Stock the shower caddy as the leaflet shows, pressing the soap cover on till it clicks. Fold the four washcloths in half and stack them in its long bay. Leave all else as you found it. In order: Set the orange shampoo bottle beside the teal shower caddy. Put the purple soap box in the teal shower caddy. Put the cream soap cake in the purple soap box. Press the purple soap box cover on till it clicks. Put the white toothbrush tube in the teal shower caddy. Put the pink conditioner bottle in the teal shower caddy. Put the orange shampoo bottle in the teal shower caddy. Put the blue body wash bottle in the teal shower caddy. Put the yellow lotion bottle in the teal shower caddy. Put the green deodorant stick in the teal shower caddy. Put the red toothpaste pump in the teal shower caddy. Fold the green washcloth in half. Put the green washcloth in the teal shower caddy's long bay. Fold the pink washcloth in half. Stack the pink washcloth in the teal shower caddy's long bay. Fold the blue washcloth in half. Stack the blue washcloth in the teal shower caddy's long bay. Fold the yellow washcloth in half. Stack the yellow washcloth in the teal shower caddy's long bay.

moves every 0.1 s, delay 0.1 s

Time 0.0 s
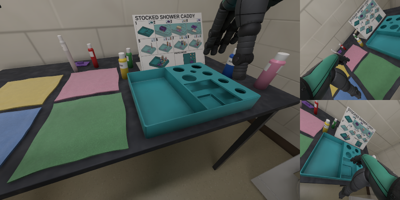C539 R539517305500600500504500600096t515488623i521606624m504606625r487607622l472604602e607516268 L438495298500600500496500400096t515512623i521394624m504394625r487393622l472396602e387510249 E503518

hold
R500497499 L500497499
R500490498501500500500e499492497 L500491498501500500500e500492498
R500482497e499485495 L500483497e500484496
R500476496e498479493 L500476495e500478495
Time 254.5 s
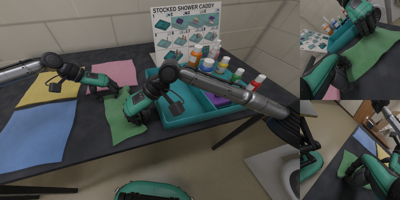C550 R493590302500600500403500474001t516530624i521546624m507546625r487547622l473549610e592557282 L455592336507600502404507475048t515485624i521422626m504422625r488422621l473420609e383537262 E506537

L499503499t500495500i500507500m500505500r500505500l500505500
Lt500496500m500505500r500504500l500505500
Lt500496500i500507499m500505500r500504500l500505500
Lt500496500i500503499m500505500r500504500l500505500
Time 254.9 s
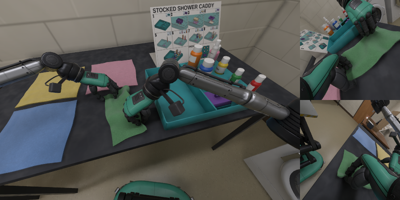C550 R493590302500600500403500474001t516530624i521546624m507546625r487547622l473549610e592557282 L455592336507600502404507474039t515479625i521424626m504426625r488428621l473427609e383537261 E506537

Lt500496500m500505500r500504500l500505500
Lt500496500m500505500r500504500l500505500
Lt500495500i500501500m500506500r500504500l500505500
Lt500495500m500506500r500504500l500505500
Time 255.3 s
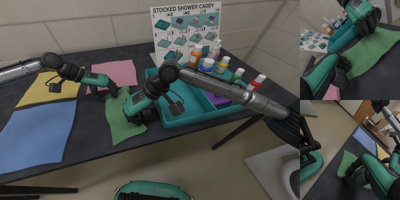C550 R493590302500600500403500474001t516530624i521546624m507546625r487547622l473549610e592557282 L455592335507600502404507474033t515475625i521424626m504431626r488433621l473433609e383537261 E506537

Lt500495500i500501500m500506500r500504500l500505500
Lt499495500m500506500r500504500l500505500
Lt499495500m500507499r500504500l500505500
Lt499495500m500502499r500504500l500505500
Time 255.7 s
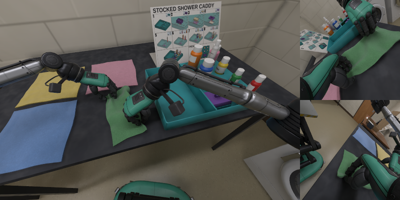C550 R493590302500600500403500474001t516530624i521546624m507546625r487547622l473549610e592557282 L455592335507600502404507474026t515470625i521424626m504434627r488437621l472439609e383537261 E506537

Lt500494500r500504500l500505500
Lt500494499m500501499r500504500l500505500
L499502500t500493500r500504500l500505500
L500501500t500494500i500501500m500501500r500504500l500505500
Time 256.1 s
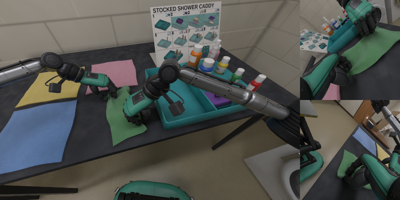C550 R493590302500600500403500474001t516530624i521546624m507546625r487547622l473549610e592557282 L455592335507600502404507474020t515465625i521424626m504435626r488442621l472445609e383537261 E506537

Lt500495500r500504500l500505500
Lt500493499r500505500l500504500
Lt500493499r500505500
Lr500505500
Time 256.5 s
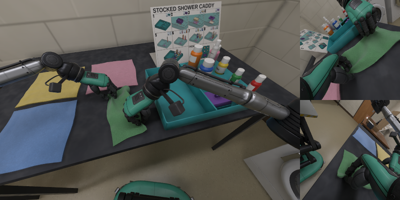C550 R493590302500600500403500474001t516530624i521546624m507546625r487547622l473549610e592557282 L455592335507600502404507474014t516459625i521424626m504435626r488447622l472450609e383537262 E506537

Lt499496500r500505500
Lt499496498i500503499m500502499r500492500l499493500
Lt501485493i500510498m500506498r500485500l500483500
Lt502472486i500518496m500511496r500488500l500486500
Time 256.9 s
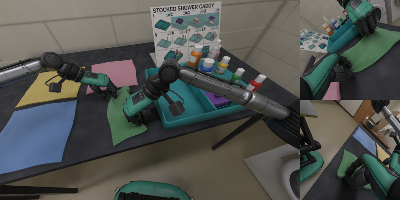C550 R493590302500600500403500474001t516530624i521546624m507546625r487547622l473549610e592557282 L455592335507600502404507474009t516454624i521424625m504436626r487448622l472448609e383537262 E506537

L499501500t503472485i499518496m500512496
Lt502476487
Li499513497
hold
L499501500
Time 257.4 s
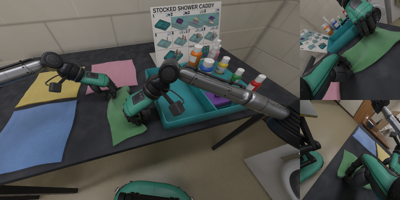C550 R493590302500600500403500474001t516530624i521546624m507546625r487547622l473549610e592557282 L455592335507600502404507475000t516448622i521431624m503435626r487439622l472436609e383537262 E506537

L499498500
L499495500
L499491499500500501500
L500488499500500502500e499493499
L501486499
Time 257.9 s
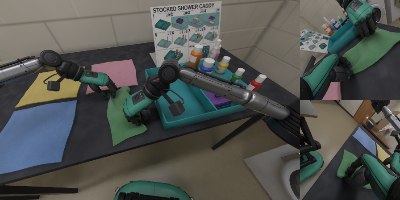C550 R493590302500600500403500474001t516530624i521546624m507546625r487547622l473549610e592557282 L455589335506600502403506475000t516448622i520431624m503436626r487439622l472436609e383535261 E506537

L501485499499500502500
L500486499499500502500
L500487500499500502500
L500488499499500502500
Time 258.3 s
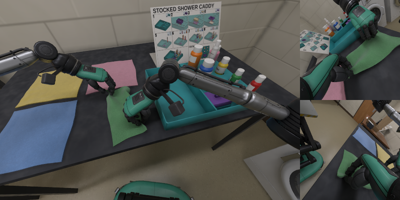C550 R493590302500600500403500474001t516530624i521546624m507546625r487547622l473549610e592557282 L455584335503600501403503474000t516448622i520431624m503436626r487439622l472436609e384534262 E506537

L500489499500500502500
L500491499
L500493500500500501500
hold
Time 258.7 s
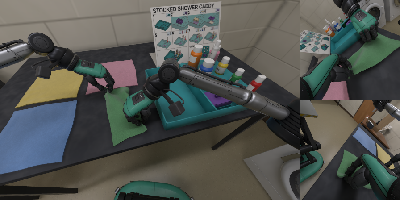C550 R493590302500600500403500474001t516530624i521546624m507546625r487547622l473549610e592557282 L455579335501600501403501474000t516448622i520431624m503436626r487439622l472436609e384533262 E506537

hold
hold
L503495500
L506489499
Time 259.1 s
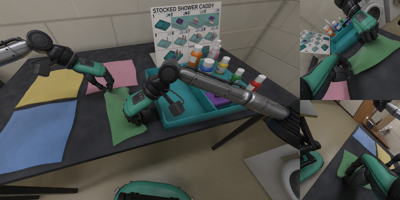C550 R493590302500600500403500474001t516530624i521546624m507546625r487547622l473549610e592557282 L455578335500600500403500474000t516448622i520431624m503436626r487439622l472436609e384533263 E506537

L510485499
L513484500
L516486500
L518487500
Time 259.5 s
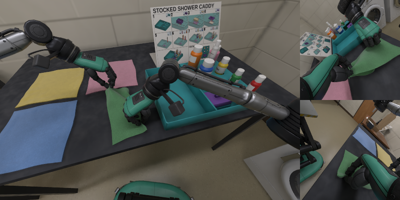C550 R493590302500600500403500474001t516530624i521546624m507546625r487547622l473549610e592557282 L461572335500600500403500474000t516448622i520431624m503436626r487439622l472436609e385532266 E506537

L520491499
L522494499
L523496500
L523497501
